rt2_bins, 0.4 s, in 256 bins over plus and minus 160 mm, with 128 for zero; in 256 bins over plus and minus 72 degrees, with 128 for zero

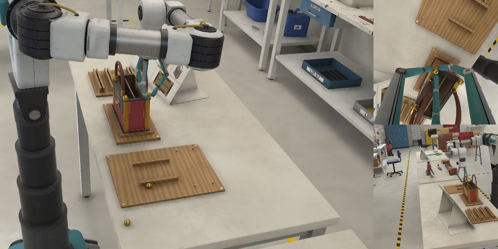R 398 30 160, 0 1 -100, -98 18 0, 17, tips 0 -15 199, 15 6 199, -12 8 198. Base. Camera -138 -1256 909, 41 75 -53, 90 -43 8

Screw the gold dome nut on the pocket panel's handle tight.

0 128 127 128 127 128 204 219 128 124 128 130 129 128 126 129 128 128 128 128
